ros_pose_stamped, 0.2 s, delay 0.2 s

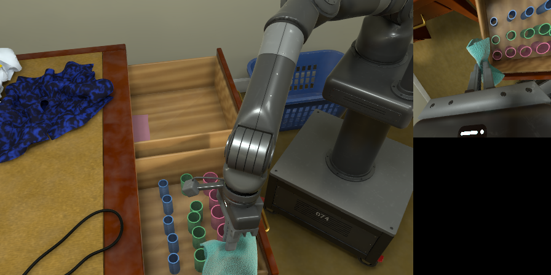R 89 831 270, -3 25 -97, 74 -65 -19, 7. Camera -87 1171 977, 39 -57 -73, -83 -56 0
pose: {position: {x: 0.0889, y: 0.8311, z: 0.2700}, orientation: {x: -0.906, y: -0.403, z: -0.037, w: 0.124}}
gripper: {position: 0.0073}

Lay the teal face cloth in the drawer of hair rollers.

pose: {position: {x: 0.1233, y: 0.7966, z: 0.2365}, orientation: {x: -0.909, y: -0.399, z: -0.040, w: 0.112}}
gripper: {position: 0.0054}
